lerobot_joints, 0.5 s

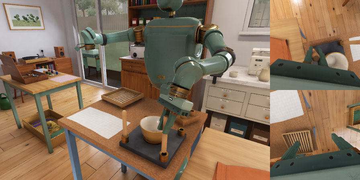R joints 69 69 -59 107 127 -124 79, 422 -383 1089, 0 0 -100, 0 -100 0, 110. L joints 73 30 -63 52 92 -80 15, 675 283 1013, 37 -17 -91, -41 -91 0, 17. Torso joints 414. Base. Camera 1102 479 1334, -75 -55 -36, -59 81 -1
{"right_j1.pos": 68.7, "right_j2.pos": 69.0, "right_j3.pos": -58.6, "right_j4.pos": 107.5, "right_j5.pos": 127.3, "right_j6.pos": -124.3, "right_j7.pos": 78.9, "right_grip.pos": 100, "left_j1.pos": 73.4, "left_j2.pos": 30.3, "left_j3.pos": -62.8, "left_j4.pos": 51.8, "left_j5.pos": 92.1, "left_j6.pos": -80.1, "left_j7.pos": 15.0, "left_grip.pos": 16, "t1.pos": 414.0, "forward.pos": 0.0, "left.pos": 0.0, "turn_left.pos": 0.0}

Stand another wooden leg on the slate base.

{"right_j1.pos": 68.7, "right_j2.pos": 69.0, "right_j3.pos": -58.6, "right_j4.pos": 107.5, "right_j5.pos": 127.3, "right_j6.pos": -124.3, "right_j7.pos": 78.9, "right_grip.pos": 100, "left_j1.pos": 72.4, "left_j2.pos": 30.4, "left_j3.pos": -62.8, "left_j4.pos": 52.0, "left_j5.pos": 91.4, "left_j6.pos": -79.0, "left_j7.pos": 14.5, "left_grip.pos": 0, "t1.pos": 414.0, "forward.pos": 0.1, "left.pos": 0.1, "turn_left.pos": 0.0}
